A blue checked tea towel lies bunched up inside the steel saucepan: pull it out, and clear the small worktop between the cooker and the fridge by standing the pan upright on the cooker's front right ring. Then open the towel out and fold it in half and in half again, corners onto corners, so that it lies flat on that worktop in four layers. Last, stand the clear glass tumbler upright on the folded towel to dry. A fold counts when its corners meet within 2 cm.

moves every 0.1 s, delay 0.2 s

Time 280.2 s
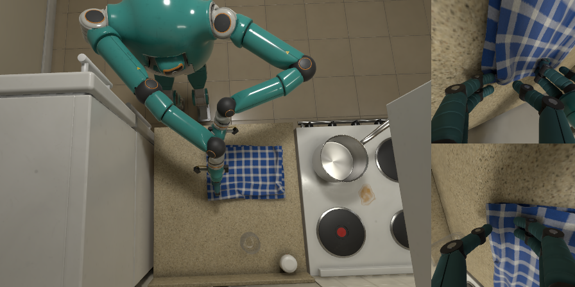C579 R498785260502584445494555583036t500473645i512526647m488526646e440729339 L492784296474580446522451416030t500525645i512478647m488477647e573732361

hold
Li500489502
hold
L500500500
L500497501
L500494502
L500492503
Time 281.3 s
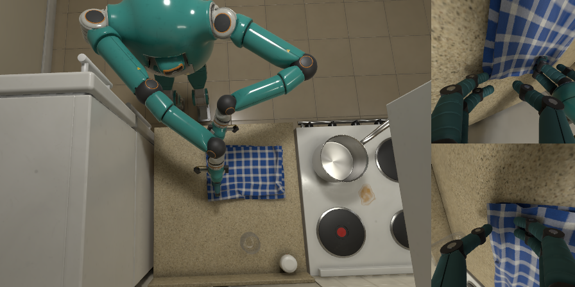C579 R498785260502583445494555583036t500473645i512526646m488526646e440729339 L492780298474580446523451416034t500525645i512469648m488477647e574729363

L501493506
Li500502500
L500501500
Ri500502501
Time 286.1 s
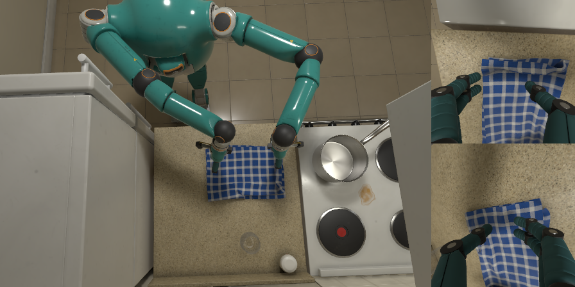C579 R496771286486595473511529595036t500473645i512526647m488526647e441717342 L558774291511599492498492400074t500546645i512455647m488455647e576723366

R499499510505503500500 L513513488503504497500
L512512490503503498500
L507507494502502498500
hold
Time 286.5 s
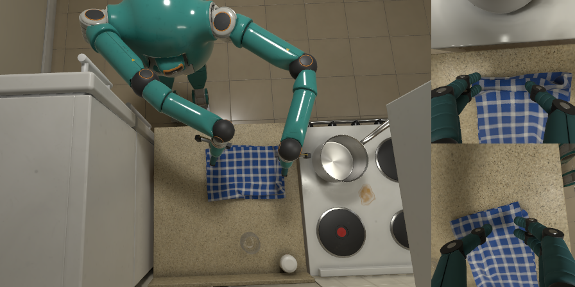C579 R495771293485598485519517597036t500473645i512526647m488526647e440716342 L566780286516599499491500400074t500546645i512455647m488455647e572726359

hold
hold
R500501500 L499507500
L498514500
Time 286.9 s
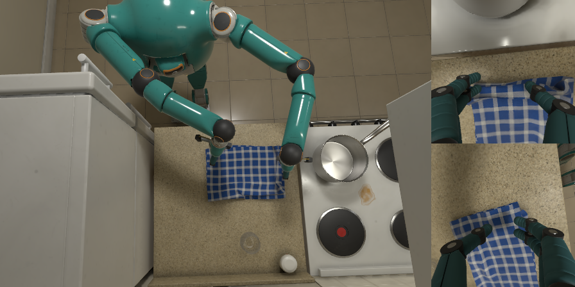C579 R495771293485598485519517597036t500473645i512526647m488526647e441716342 L568781284517598500489502401074t500546645i512455647m488455647e570727357

L497514500
L498510500
L499509500e499500498
L500507499
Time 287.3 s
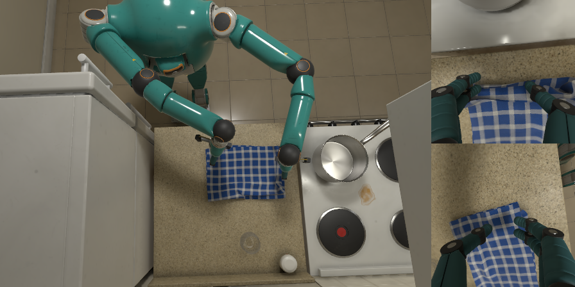C579 R495771293485598485519517597036t500473645i512526647m488526647e441716342 L567785284517598500489502401075t500546645i512455647m488454646e570729357

hold
hold
L500503500
Lm500502501
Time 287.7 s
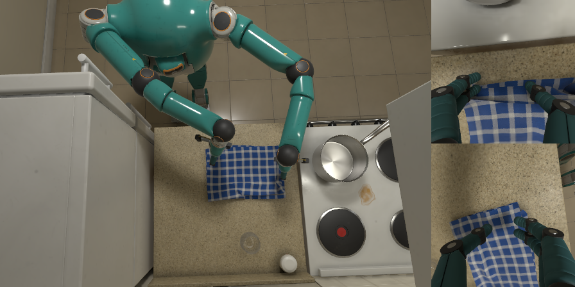C579 R495771293485598485519517597036t500473645i512526647m488526647e441716342 L567787284518598500489502401075t500546645i512455647m488453646e570729357

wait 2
L500504500
hold
Lm500502501
Lm500503501
L500505500
L501505500
L503505500
L504504500m500503500
L505504500
L505504500
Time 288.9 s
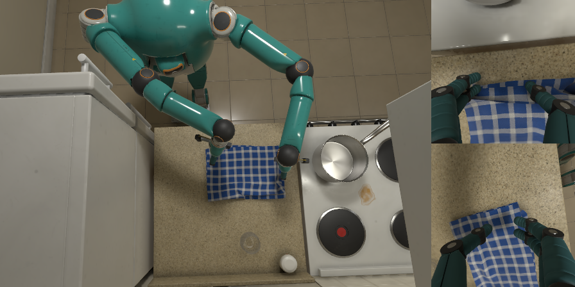C579 R495771293485598485519517597036t500473645i512526647m488526647e441716342 L567788284517598501489503401075t500547645i512455647m488454647e570729357

L505504500
L505504500m500502501
L505505500
hold
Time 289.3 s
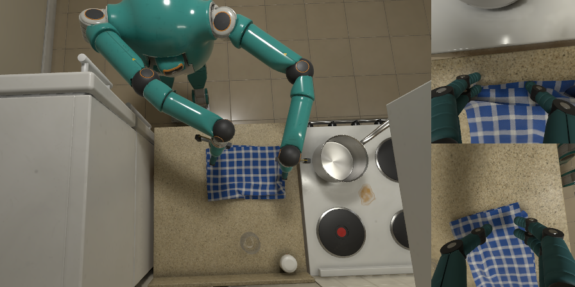C579 R495771293485598485519517597036t500473645i512526647m488526647e441716342 L568788284517599501489503401075t500547645i512455647m488455646e570729357

Lm500501501
hold
hold
R495503500501502503500
R489506500502505507500
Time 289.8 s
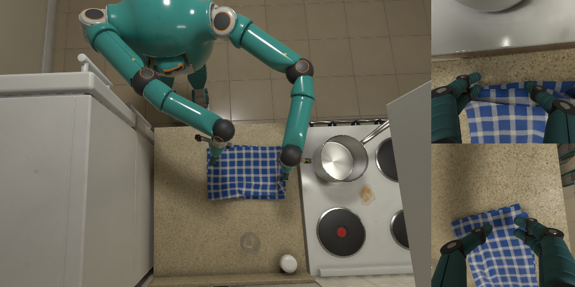C579 R495771293485598485519517597036t500473645i512526647m488526647e441716342 L569788284517599501489503401074t500547645i512455647m488455646e570729357

R485508500501506509500 Lm500500501
R481509500501505510500 Lm500500502
R479512499501505510500
R480516500500505510500
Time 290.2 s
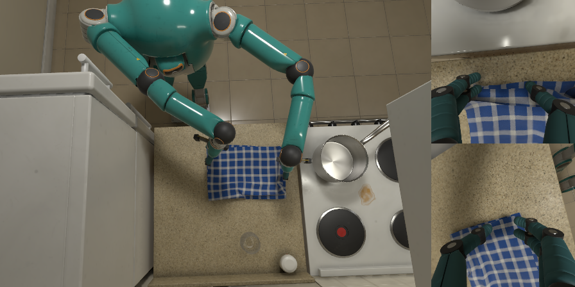C579 R489773293474596488524518596036t500473645i512526647m488526647e444719344 L569788284517599501489503401074t500547645i512455647m488455646e570729357

R485518500500503508500 Lm500499501
R491518499500501506500 L502505501499500500500
R496517500
R499513500
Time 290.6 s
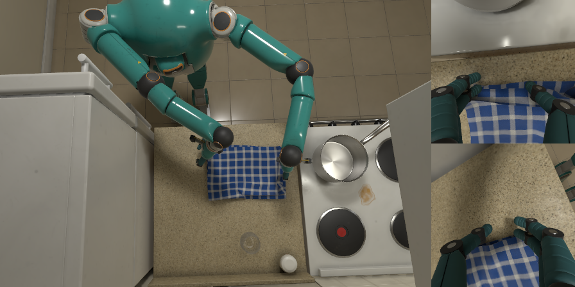C579 R481780293462592491527521594036t500473645i512526647m488526647e443723343 L569788284517599501489503401074t500547645i512455647m488455647e570729357

R500510499
R502507500
R505504500500500499500
R506502500500500497500 Lm500498500
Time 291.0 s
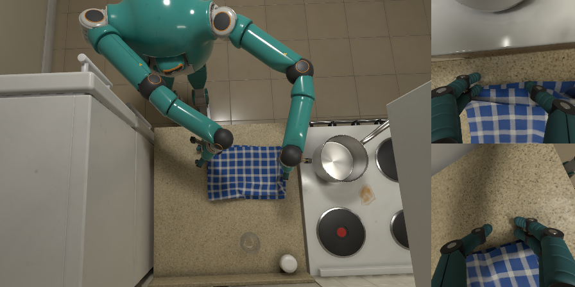C579 R480786293460591491526521594036t500473645i512526647m488526647e443727342 L569788284517599501490503401074t500547645i512455647m488455647e570729357

R507501500500500496500
R507500499500500496500m500501500
R507500500500500497500 Lm500497501
R507500500500500497500m500501500
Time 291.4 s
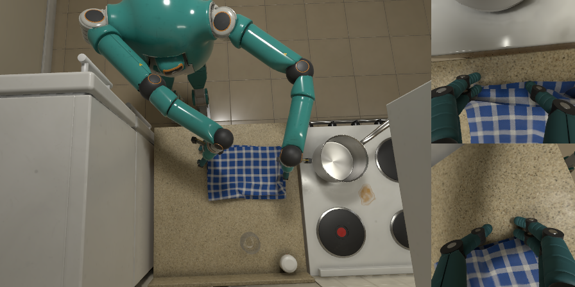C579 R483786293464593491527520594035t500473645i512526647m488525647e443727343 L569788284517599501490503401075t500547645i512455647m488455646e570729357

R507500500500500497500
R506498500500500497500
R505497500500499497500
R505498499500499497500
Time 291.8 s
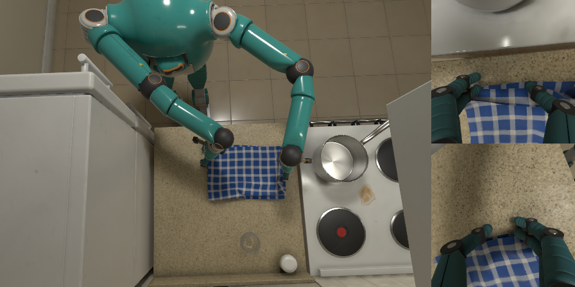C579 R485786294469594491528519594036t500473645i512526647m488526647e444727343 L569788284517599501490503401075t500547645i512455647m488455647e570729357

R506499499500500497500
R506500500501500497500
R506500500
R505501500500500498500
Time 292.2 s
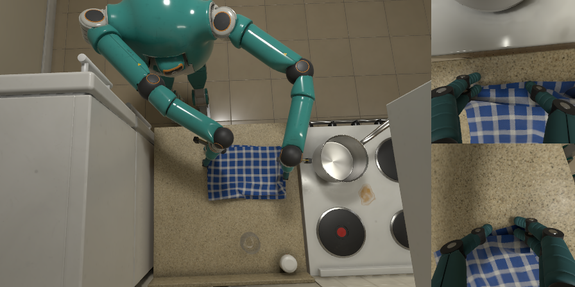C579 R488785294473596491528517594036t500473645i512526647m488526647e443725342 L569788284517599501490503401075t500547645i512455647m488455647e570729357

R504501500 Lm500497501
hold
R501500500 Lm500497500
Lm500497500
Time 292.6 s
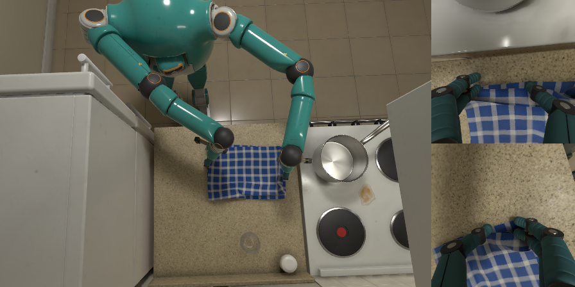C579 R489785294475596491529516594036t500473645i512526647m488526647e443726343 L569788284517599501490503401075t500547645i512455647m488455647e570729357

R500500500
R497500500500500502500
R493499499500500504500
R492499499500500505500 Lm500497501
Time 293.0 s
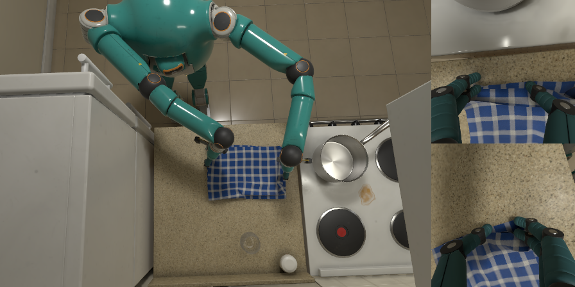C579 R489785294475596491528516594036t500473645i512526647m488526647e443726343 L569788284517599501489503401075t500547645i512455647m488454646e570729357

R492500499500501505500
R493503500500501504500
R495504500500500503500
R497504499
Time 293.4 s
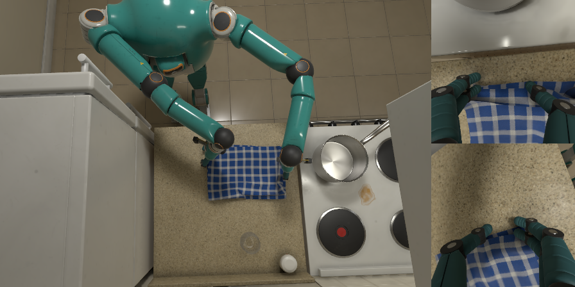C579 R485785294468594491528518594036t500473645i512526647m488526647e445727344 L569788284517599501489503401075t500547645i512455647m488455646e570729357

R500504500
hold
hold
hold
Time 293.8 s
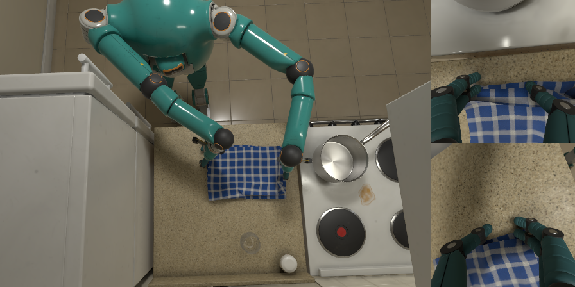C579 R484786293467594491527519594036t500473645i512526647m488526647e444728343 L569788284517599501489503401075t500547645i512455647m488455646e570729357

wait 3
R500502500m500501500
hold
hold
Rm500502501
hold
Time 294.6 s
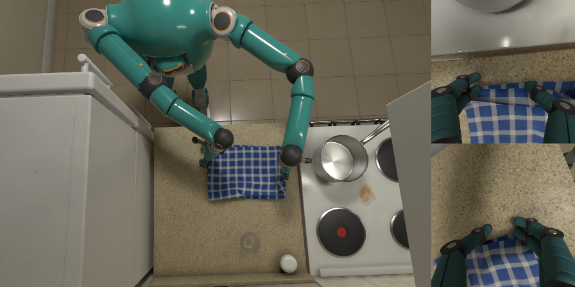C579 R484787294467594491528519594035t500473645i512526647m488525646e444727343 L569788284517599501489503401075t500547645i512455647m488455646e570729357

R502502499500500499500
R504502499m500503501
R504502500500500498500
R505502501
R504502499500500498500 L501505500
R504502500
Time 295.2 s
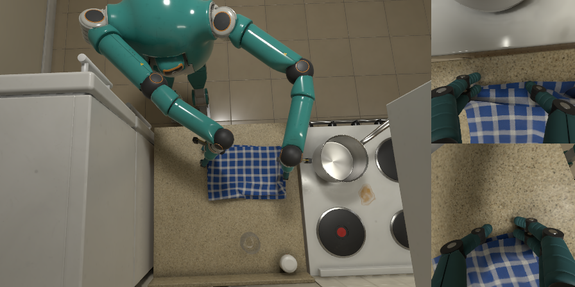C579 R485787294469595491528518594035t500473645i512526647m488524646e444727343 L569788284517599501489503401075t500547645i512455647m488455646e570729357

Rm500504502 Lm500497501
hold
Rm500505502
hold
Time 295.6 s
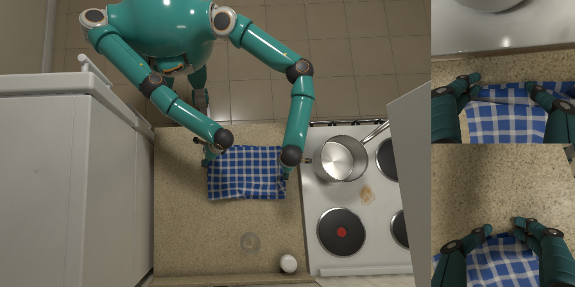C579 R486787294471595491529517594035t500473645i512526647m488525646e444727343 L569788284517599501489503401075t500547645i512455647m488454647e570729357

hold
R502500500499499500500
R502497500m500506501
R502496499499500499500
R503497499m500502500
R504498499500500499500m500498499 Lm500498501
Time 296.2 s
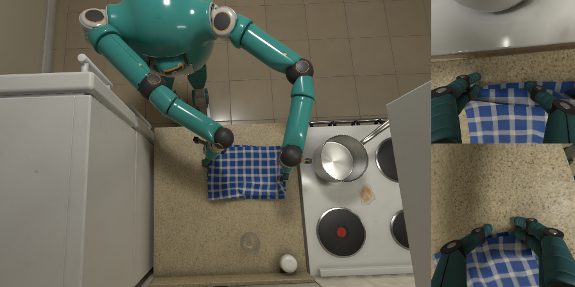C579 R487786294471595490528518594037t500473645i512526647m488528648e443726343 L569788284517599501489503401075t500547645i512455647m488454647e570729357

R505500500500499498500m500496499
R504502500
R503504500500500499500
R502505500
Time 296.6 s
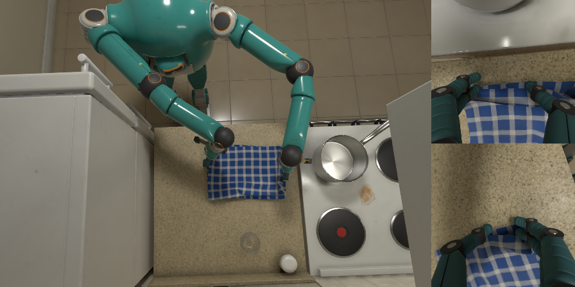C579 R488785294473596490528518594037t500473645i512526647m488528647e443726343 L569788284517599501489503401075t500547645i512455647m488454647e570729357

R501504499
R501503499
Lm500498501
hold
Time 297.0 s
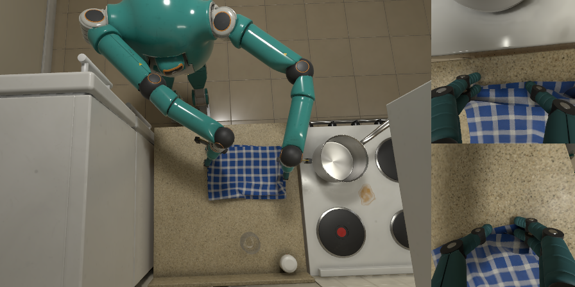C579 R489787294474596490528518594036t500473645i512526647m488526646e444727343 L569788284517599501489503401075t500547645i512455647m488454647e570729357

hold
R500502500500500500500m500501501
R500503500
Rm500502501
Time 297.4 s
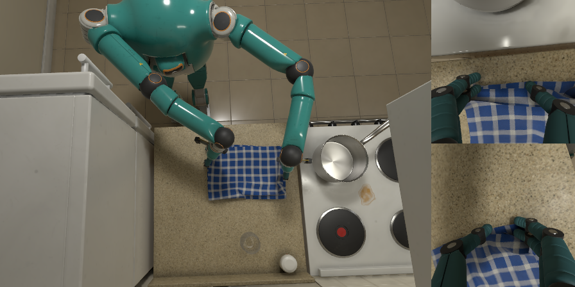C579 R489787294474596490528517594035t500473645i512526647m488525646e443727343 L569788284517599501489503401075t500547645i512455647m488454647e570729357

hold
hold
Rm500503501 Lm500498500
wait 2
Rm500504501 L502505501
R501503499m500504502 L504505501
L505505500
Rm500504502 L506505500
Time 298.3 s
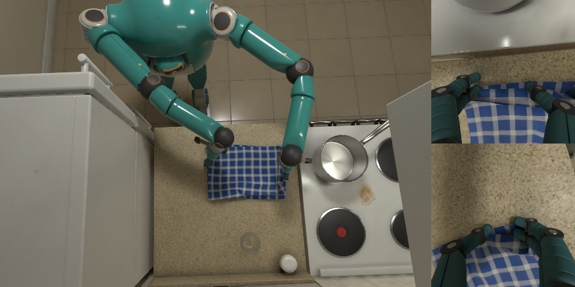C579 R489787294475596490528517594035t500473645i512526647m488525646e443726343 L569788284517599501489503401075t500547645i512455647m488454646e570729357

L505505500m500499501
L506505501
hold
Rm500505501 L504506500m500500501
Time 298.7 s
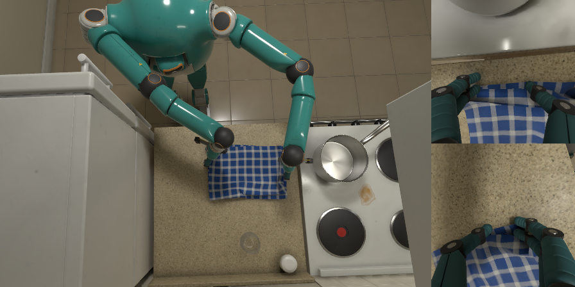C579 R489787294475596490528517594035t500473645i512526647m488525646e444727343 L571788284517599501489503401076t500547645i512455647m488453646e570729357

hold
Lm500501501
Rm500505502
R500502500
R499499499 Lm500502502
R498497499
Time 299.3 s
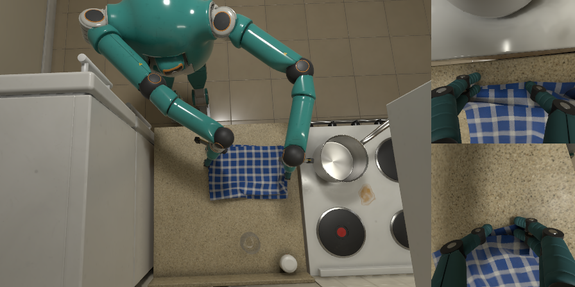C579 R489787294475596490528517594036t500473645i512526647m488525646e443726343 L571788284517599501490503401076t500547645i512455647m488453646e570729358

R497496499501501502500m500504501
R494495500500501504500
R491495501500500506500m500498499 Lm500503501
R489492499500500507500m500496498 Lt500498500i500502500m500502500
